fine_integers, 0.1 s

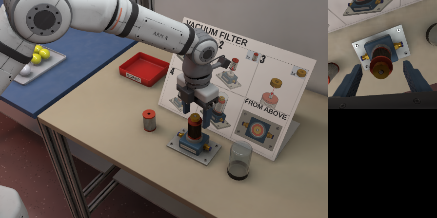R 499 -452 127, 0 0 -100, -55 -83 0, 67. Base. Camera -204 -594 799, 71 24 -67, 29 -96 -3
49855,-45207,12660,-30064,9101,-37,6717,0,0,0

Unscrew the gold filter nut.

49872,-45207,12737,-30070,9077,-36,2717,5,0,1
